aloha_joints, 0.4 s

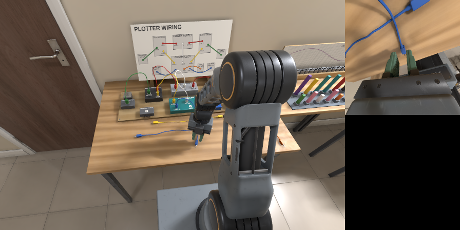R joints 2 25 124 6 42 -164, 392 2 48, -20 8 -98, -38 -92 1, 21. Torso joints 471. Base. Head -7 52. Camera 15 158 693, 62 -7 -78, -11 -99 0
[0.035, 0.439, 2.166, 0.103, 0.740, -2.866, 0.22, 0.471, 0.000, 0.000, 0.000, -0.114, 0.899]

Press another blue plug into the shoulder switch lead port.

[0.035, 0.525, 2.154, 0.096, 0.662, -2.912, 0.22, 0.471, 0.000, 0.000, 0.000, -0.113, 0.899]
